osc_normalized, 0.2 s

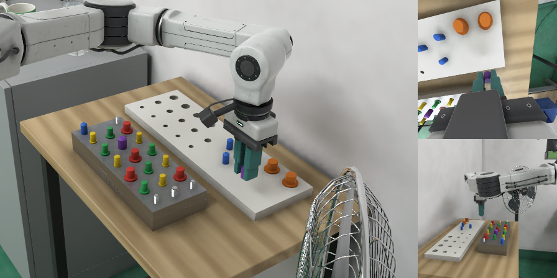R 776 -169 885, 0 0 -100, 0 -100 0, 17. Base. Camera 120 -882 1560, 52 66 -54, 80 -59 5

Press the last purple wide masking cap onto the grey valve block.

[-0.199, 0.092, 0.049, 0.000, 0.000, 0.000, 1.00, 0.000, 0.000, 0.000]
